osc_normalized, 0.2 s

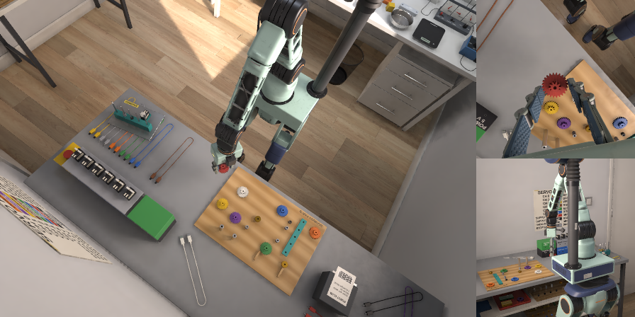R 405 4 137, 0 0 -100, -86 52 0, 50. Base. Camera 781 187 1173, -39 -14 -91, -56 82 11

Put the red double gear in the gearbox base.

[0.013, -0.347, 0.051, 0.000, 0.000, 0.000, 0.37, 0.000, 0.000, 0.000]
